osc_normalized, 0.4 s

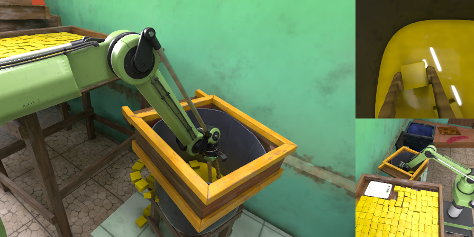R 842 -371 477, -6 -35 -94, -99 14 1, 51. Camera 114 -558 1258, 73 44 -52, 56 -82 9

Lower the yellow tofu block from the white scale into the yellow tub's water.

[0.001, 0.001, -0.034, 0.000, 0.000, 0.000, 0.04]
